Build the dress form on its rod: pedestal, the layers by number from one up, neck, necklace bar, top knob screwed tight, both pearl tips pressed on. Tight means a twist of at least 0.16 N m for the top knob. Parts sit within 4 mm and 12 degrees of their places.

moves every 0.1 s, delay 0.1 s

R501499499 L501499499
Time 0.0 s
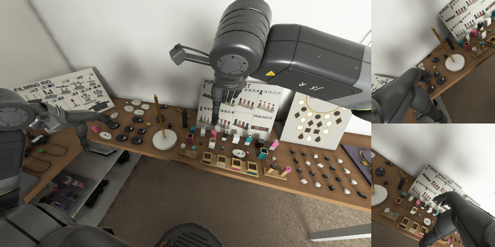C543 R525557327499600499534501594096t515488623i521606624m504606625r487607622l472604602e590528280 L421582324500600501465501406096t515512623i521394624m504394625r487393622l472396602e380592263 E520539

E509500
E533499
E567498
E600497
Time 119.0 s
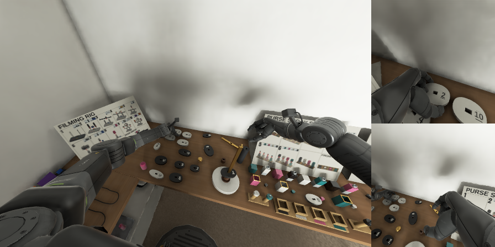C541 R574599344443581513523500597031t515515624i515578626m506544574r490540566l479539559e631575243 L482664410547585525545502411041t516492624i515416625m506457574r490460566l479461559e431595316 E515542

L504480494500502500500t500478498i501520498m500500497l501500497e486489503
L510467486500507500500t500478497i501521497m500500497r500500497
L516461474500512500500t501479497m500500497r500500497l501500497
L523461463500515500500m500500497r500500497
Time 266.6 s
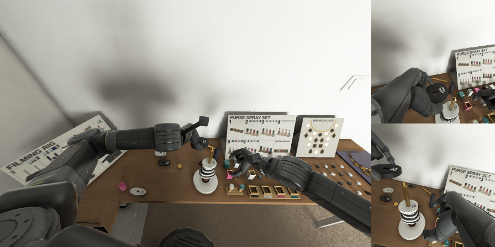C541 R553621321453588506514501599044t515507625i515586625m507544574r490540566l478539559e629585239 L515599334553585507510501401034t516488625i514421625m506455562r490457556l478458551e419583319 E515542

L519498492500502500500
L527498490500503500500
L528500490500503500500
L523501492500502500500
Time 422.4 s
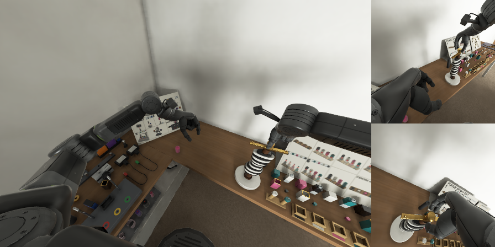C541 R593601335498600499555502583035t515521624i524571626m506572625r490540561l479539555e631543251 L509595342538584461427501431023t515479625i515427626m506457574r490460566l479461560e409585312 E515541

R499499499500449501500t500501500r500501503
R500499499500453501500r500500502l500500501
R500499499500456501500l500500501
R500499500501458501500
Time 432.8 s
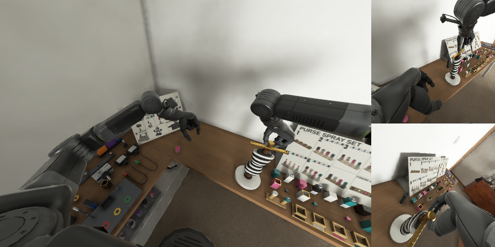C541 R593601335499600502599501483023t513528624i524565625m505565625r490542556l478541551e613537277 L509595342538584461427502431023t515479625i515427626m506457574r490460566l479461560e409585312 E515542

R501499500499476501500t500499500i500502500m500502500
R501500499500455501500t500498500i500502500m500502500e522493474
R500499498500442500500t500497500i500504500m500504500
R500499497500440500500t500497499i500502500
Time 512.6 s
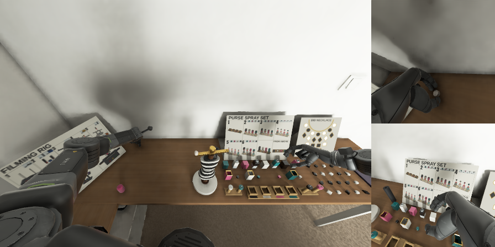C541 R630631334442581500502501600041t514519624i524575625m506574625r490541566l478540559e634568240 L414678396499600501563501422023t515472624i523434625m506434625r490460566l479461559e413588313 E515542

Lt500495500i500504500m500505500
hold
Li500504500m500505500
Lt501494500i500504500m500505500
Li500504500m500505500
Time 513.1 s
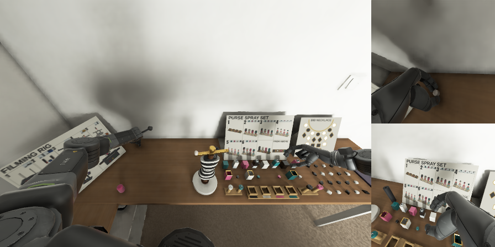C541 R630631334442581500502501600041t514519624i524575625m506574625r490541566l478540559e634568240 L414677397499600501563501422015t515469625i523438625m506439625r490460566l479461559e413588313 E515542

Lt500494500i500504500m500505500
Lt500497499m500505500
Lt501495499i500501500m500501500
Lt501489497i500503499m500503498r500500499l500500499
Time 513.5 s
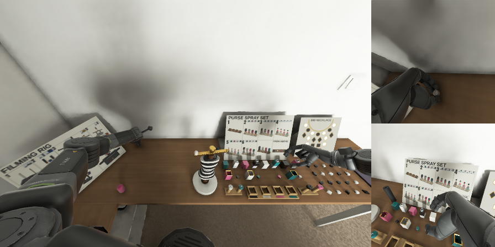C541 R630631334442581500502501600041t514519624i524575625m506574625r490541566l478540559e634568240 L414677397499600501563501422010t515468625i524441626m506444626r490460566l479461559e413588313 E515542

Lt502483495i499505498m499505497r500500497l500500497
Lt502481493i499507497m499507496l501500497
Lt502483494i498508497r500500497
Li498510497m500507497r500500497l501499498
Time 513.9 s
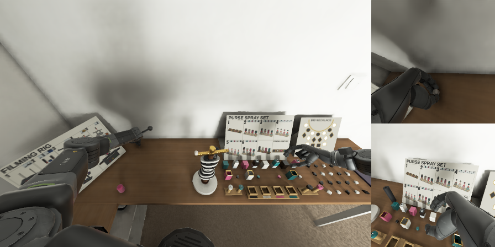C541 R630631334442581500502501600041t514519624i524575625m506574625r490541566l478540559e634568240 L414678397499600501563501422006t515464624i524440625m506445625r491460562l479461556e413588313 E515542

Ll500500498
Lr499500497l500500498
Ll500500498
Lr500499497l500499498
hold
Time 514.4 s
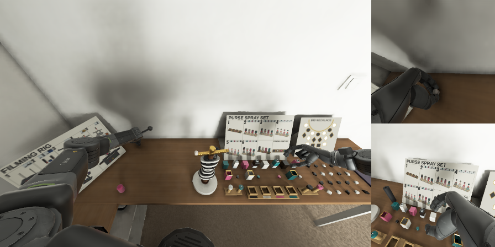C541 R630631334442581500502501600041t514519624i524575625m506574625r490541566l478540559e634568240 L414678397499600501563501422006t515464624i524441626m506446625r490460559l479460553e413588313 E515542

L501494497
L504482494r500499499l500499498
L511468488500502500500
L521460480501504499500i498511496m500505497r499499499e468473491
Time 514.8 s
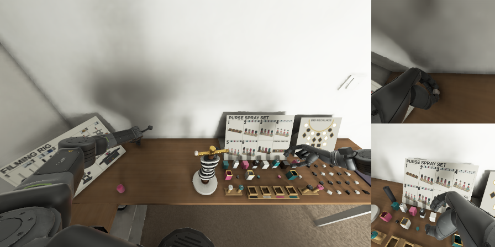C541 R630631334442581500502501600041t514519624i524575625m506574625r490541566l478540559e634568239 L417672394499600501562501422006t515464624i524440626m506446625r490458557l478459551e407584311 E515542

L530457474500505499500
L536457471500505500500
R500499499 L539457473499506500500
L540458474499507500500
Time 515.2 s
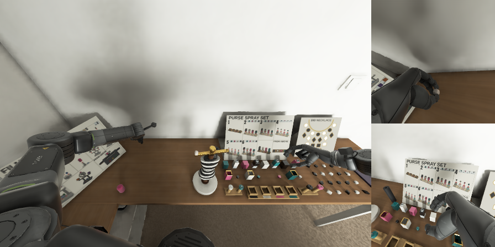C541 R630631334442581500502501600041t514519624i524575625m506574625r490541566l478540559e634568240 L430655384499600502557502418006t515464624i525441626m506446624r490458556l478458551e397575309 E515542

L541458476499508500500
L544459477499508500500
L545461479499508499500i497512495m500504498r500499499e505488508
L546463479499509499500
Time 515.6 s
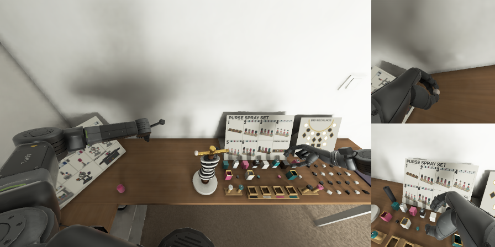C541 R630631334442581500502501600041t514519624i524575625m506574625r490541566l478540559e634568240 L447639375499600502548502412006t515464624i525441626m506446624r490458556l478458551e396570309 E515542

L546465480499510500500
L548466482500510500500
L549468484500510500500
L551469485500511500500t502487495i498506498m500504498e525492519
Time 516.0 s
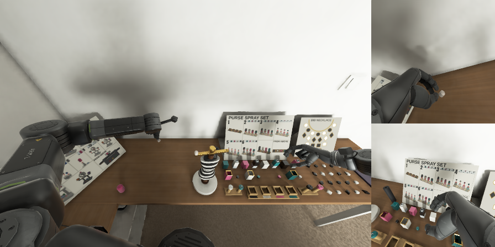C541 R630631334442581500502501600041t514519624i524575625m506574625r490541566l478540559e634568240 L468624367499600502534502406000t515456622i523448623m506448623r490457556l478458551e402568314 E515542

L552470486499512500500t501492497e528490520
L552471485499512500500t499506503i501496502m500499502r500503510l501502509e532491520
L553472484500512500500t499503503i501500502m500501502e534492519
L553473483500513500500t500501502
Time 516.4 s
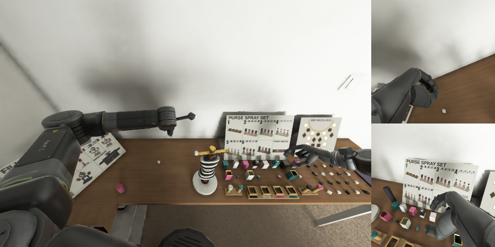C541 R630631334442581500502501600041t514519624i524575625m506574625r490541566l478540559e634568240 L489613361499600502517502402000t515460624i524445625m506448625r490460565l479461559e414564322 E515542

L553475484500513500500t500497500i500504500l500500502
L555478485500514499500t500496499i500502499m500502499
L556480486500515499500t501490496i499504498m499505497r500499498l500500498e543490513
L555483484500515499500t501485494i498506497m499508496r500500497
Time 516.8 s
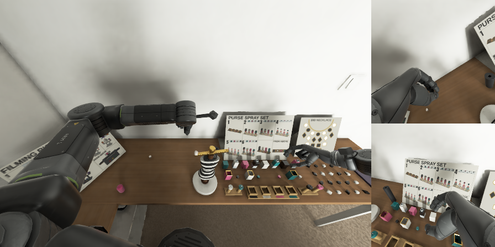C541 R629631334442581500502501600041t514519624i524575625m506574625r490541566l478540559e634568239 L511604356500600501498501400000t515456624i524448625m506449625r490460564l479461558e430561328 E515541

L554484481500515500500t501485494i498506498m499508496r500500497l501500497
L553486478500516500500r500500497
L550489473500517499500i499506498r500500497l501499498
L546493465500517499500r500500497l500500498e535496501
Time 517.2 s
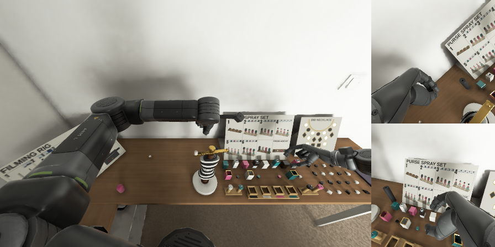C541 R629631334442581500502501600041t514519624i524575625m506574625r490541566l478540559e634568239 L532600347500600501476501403000t515456623i523448625m506450625r490460561l479460555e446559330 E515542

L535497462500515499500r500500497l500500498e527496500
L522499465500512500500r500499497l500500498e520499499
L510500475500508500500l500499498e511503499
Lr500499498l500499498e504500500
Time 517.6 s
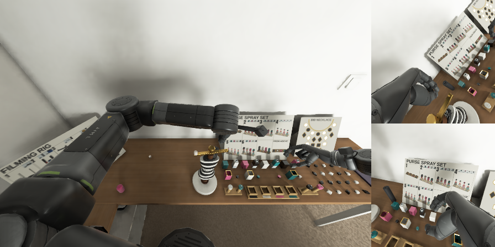C540 R629631334442581500502501600041t514519624i524575625m506574625r490541566l478540559e633568240 L540600335500600501462501407000t515455623i524448625m506450625r490459558l479460553e454559330 E515541

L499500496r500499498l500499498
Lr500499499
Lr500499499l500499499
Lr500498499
